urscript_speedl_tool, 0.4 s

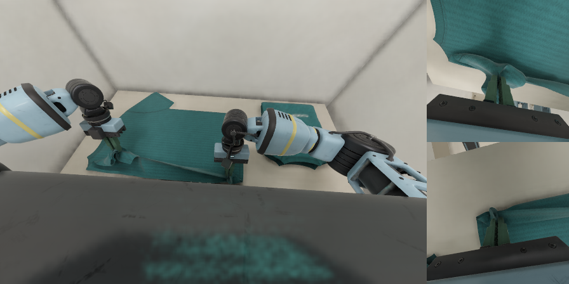R 57 512 189, -2 94 -33, -100 0 6, 4. L -364 464 263, -2 95 -31, 100 0 -6, 6. Base. Camera 1373, 0 85 53, 100 0 0

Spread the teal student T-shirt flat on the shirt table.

speedl(in_tool([-0.042, -0.002, -0.003, 0.00, 0.37, 0.00]), a=5) # right
rq_move(254) # right
speedl(in_tool([0.091, 0.002, 0.012, 0.01, -0.27, 0.00]), a=5) # left
rq_move(239) # left
set_base([0.000, 0.000, 0.000])
